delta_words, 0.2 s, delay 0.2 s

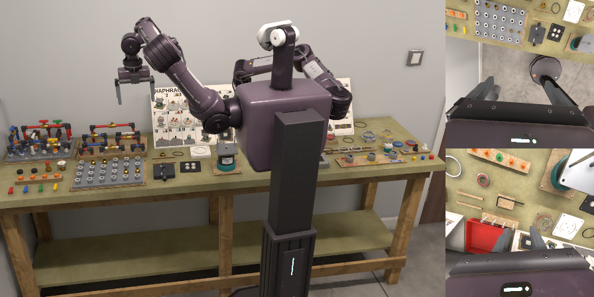R 94 912 1905, 0 100 0, -86 0 -51, 42. L -318 635 1520, 0 100 0, 97 0 26, 110. Base. Camera 1064, 0 49 87, 100 0 0

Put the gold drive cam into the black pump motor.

R left 1 up 1 near 1 tipaway 0 L left 1 near 1 tipaway 0 B518589527
